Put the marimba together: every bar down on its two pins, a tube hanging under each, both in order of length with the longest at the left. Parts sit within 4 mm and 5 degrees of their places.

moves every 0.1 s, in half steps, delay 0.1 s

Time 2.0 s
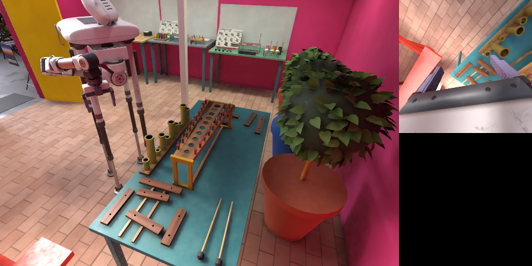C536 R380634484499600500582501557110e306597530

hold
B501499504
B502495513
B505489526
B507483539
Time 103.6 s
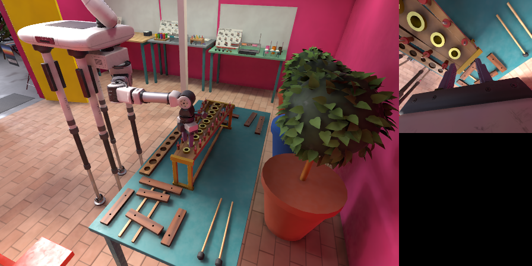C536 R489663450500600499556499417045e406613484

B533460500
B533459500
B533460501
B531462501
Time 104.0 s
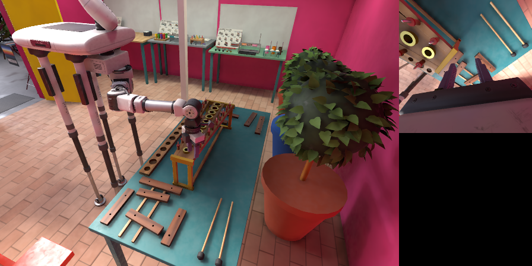C536 R495663430500600499556499417045e412613464

B528466501
B524471500
B519477500
B513484500
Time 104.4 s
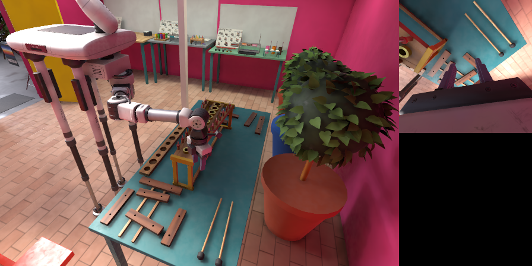C536 R502663413500600499557499418045e419613446

B507491500
hold
hold
hold
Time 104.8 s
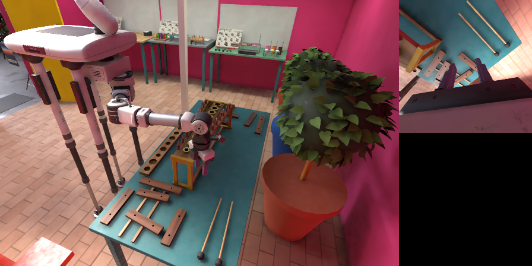C536 R504663407500600499557499418045e421613441

hold
hold
hold
hold
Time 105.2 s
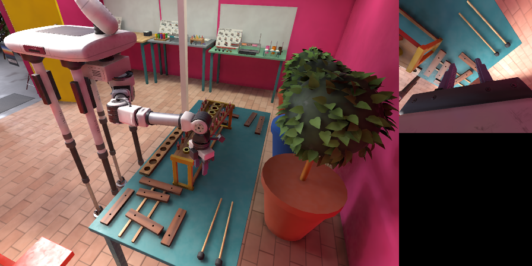C536 R504663407500600499557499418045e421613441

R495490503500502500500
R486480508500504500500
R468486521500510500500
R449500532500518500519
R424512547500532500500
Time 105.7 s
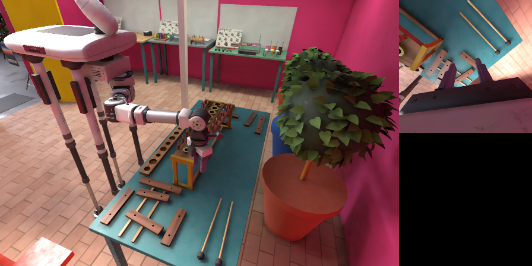C536 R500661409500600499554499416045e416611440

R405516561500546500500
R394520568502556499500
R391524571502562499500
R392532568502562499500
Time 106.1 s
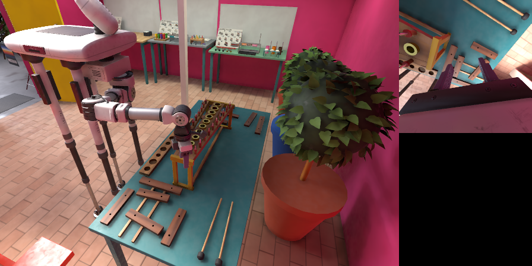C536 R482664421501600498527498404064e394608438

R394542568502560499500
R401560564502554501500
R412580557502544501500
R431600543502532501500
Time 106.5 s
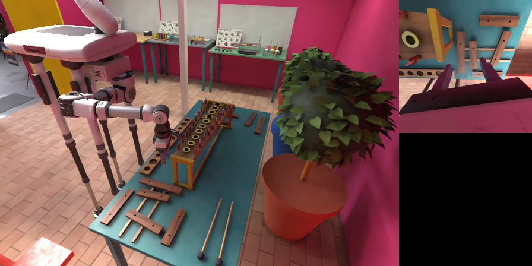C536 R461673435501600498485499401064e372607442

R451616532500520500500
R468626521500512500500
R481628513500506500500
R488622508500504500500
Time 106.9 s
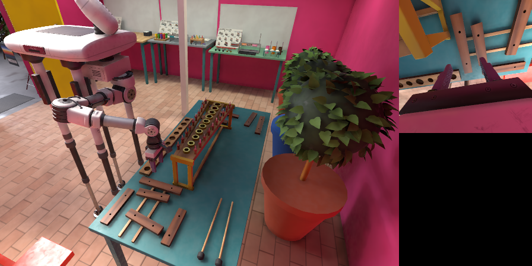C536 R449696443500600499468499405064e363616444

R491610506e508564492
R495582503e503552495
R499554502500500500500
R500526500
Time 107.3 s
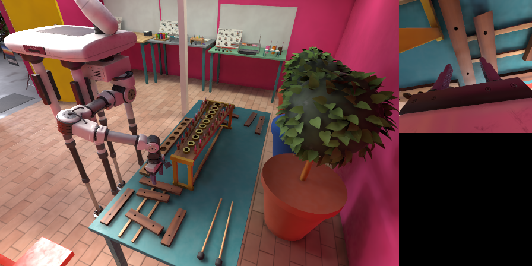C536 R447718444500600499467499406064e364628442

hold
hold
hold
hold
R497512505
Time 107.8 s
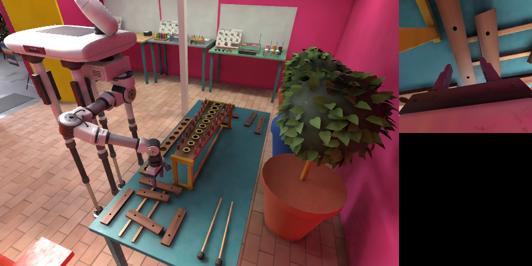C536 R447722444500600499466499406064e364630442

R495526512500502500500
R497538511
R500540506
R500536500
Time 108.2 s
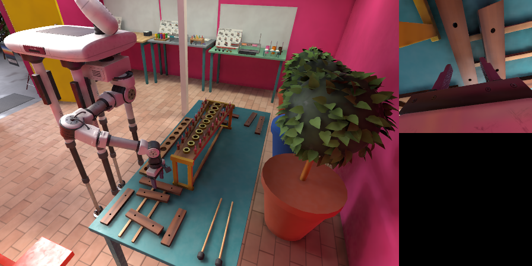C536 R447727446500600499466499406064e365633442

R498530501
R500518500
R500506500
hold
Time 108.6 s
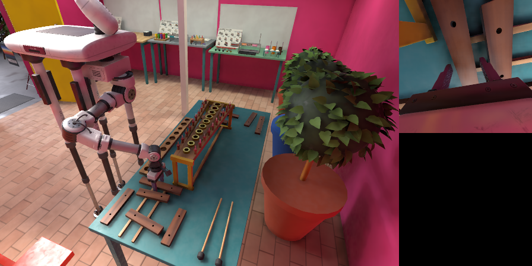C536 R447733446500600499466499406064e366636441

R500498500500500500464
R500500500
hold
hold
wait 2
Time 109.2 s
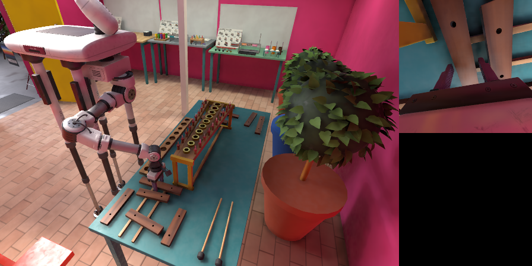C536 R447732446500600499466499406051e366636441

hold
hold
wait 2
R500478500
R500454500
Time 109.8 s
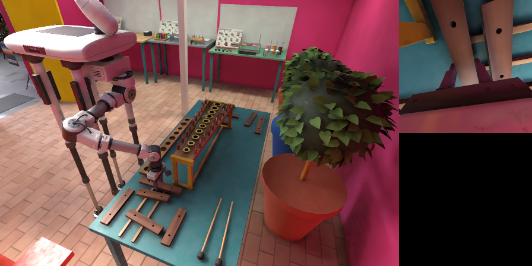C536 R447732446500600499466499406041e366636441

R499422498
R500396500
R500376500e480432512
R500368500e477432514
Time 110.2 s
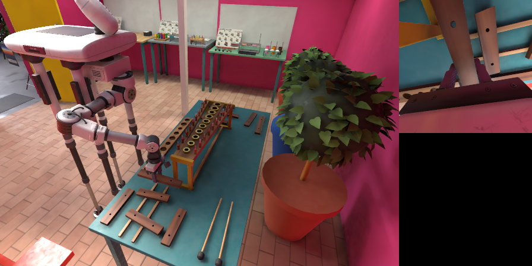C536 R447715446500600499466499406041e363627442

R500364500
R501366502
R508376512
R519386526
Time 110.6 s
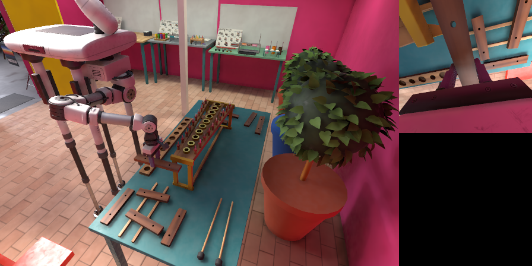C536 R447687446500600499465499406041e359612446

R536402548
R552418569
R566438590e577488477
R575454600e596502470
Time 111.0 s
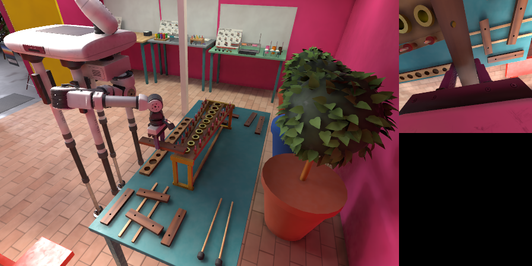C536 R455668457500600499465499406041e365601447

R579470607e611494474
R581476607502500499500e624502477
R579482609e633506487
R579486609e635492503
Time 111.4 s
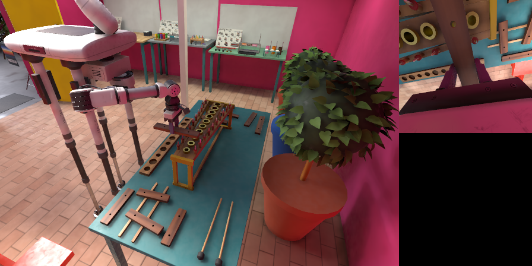C536 R472661479500600499465499406041e388600441

R580492611e641504510
R580496611e644516519
R581502609e640508535
R581504609500502500500e633494549
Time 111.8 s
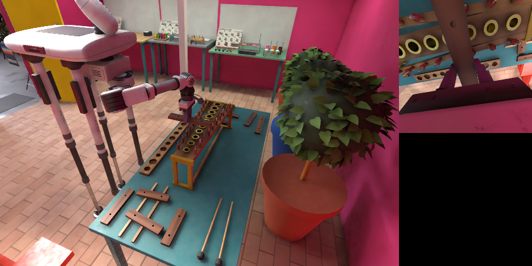C536 R488660502500600499465499406041e417601443

R579506609
R574508604
R562510585
R548510564
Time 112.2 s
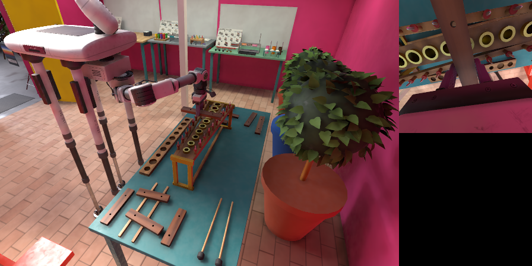C536 R504662524499600499464498407041e444600455

R531516537
R515522519
R505516505
hold
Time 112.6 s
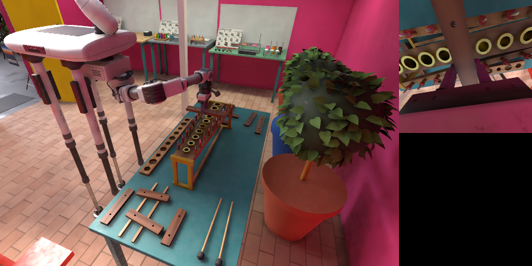C536 R510666531500600499464499407041e454601462

R500500500
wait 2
R502506499
R502512501
R503516503
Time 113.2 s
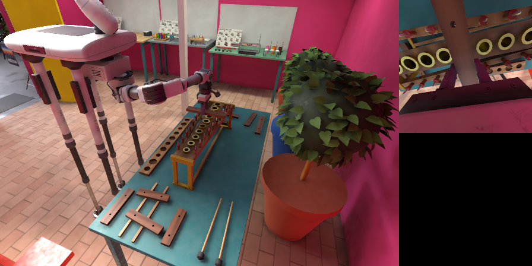C536 R510666531500600499464499407041e454602462

R502516501
R500516500
R500518500
R500520500
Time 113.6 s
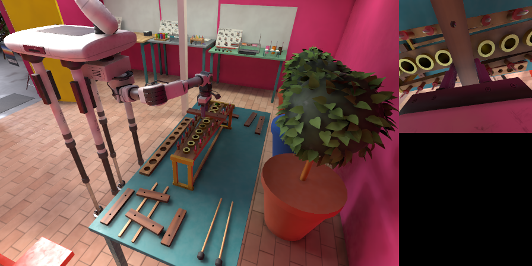C536 R511670531500600499464499407041e455603462

R500520500
R500520500
R499518502
R498512501
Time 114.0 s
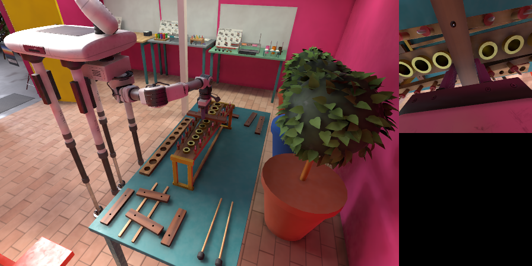C536 R511674531500600499464499407041e456605462

hold
hold
R500500500
R500502500502502499514
R500502500502502499508
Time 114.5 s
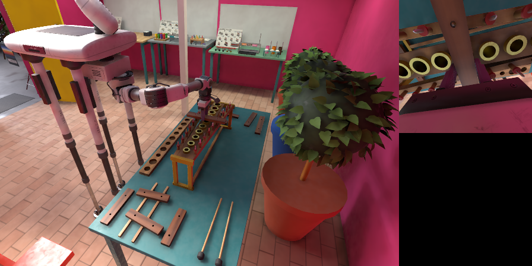C536 R511676531500600499465499406041e456606462

R500502500501500502500
hold
hold
hold
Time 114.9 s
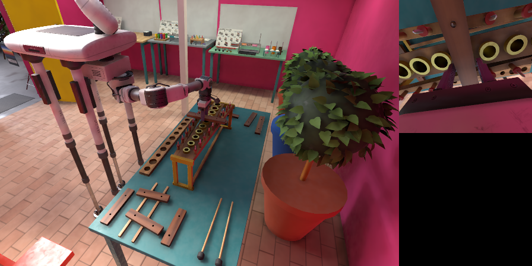C536 R511676531500600499464499407049e456606462

R500496500
R500482500
R499468498
R492462492500498500500
